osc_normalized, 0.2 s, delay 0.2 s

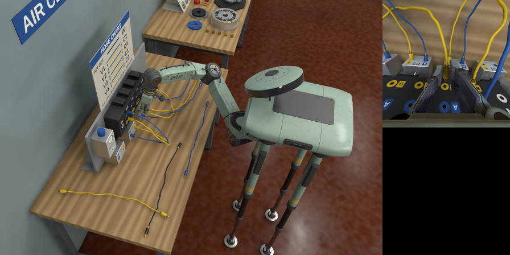R 739 25 184, 21 2 -98, -9 100 0, 15. Base. Camera 216 1169 1528, 15 -63 -76, -96 -28 4

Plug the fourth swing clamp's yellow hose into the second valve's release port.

[0.052, 0.008, 0.000, -0.012, 0.006, -0.028, 1.00, 0.000, 0.000, 0.000]
